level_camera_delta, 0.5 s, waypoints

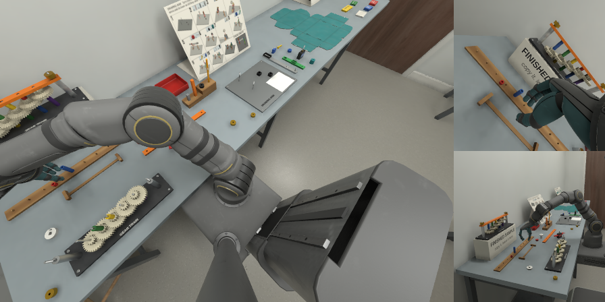R -513 441 140, 0 100 0, -77 0 64, 24, tips 13 21 104, 20 57 105, 6 58 105. Base. Camera 551, 0 90 44, 100 0 0

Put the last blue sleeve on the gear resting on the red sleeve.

R434536544500489501501t500500500i500500500m500500500 B500500500
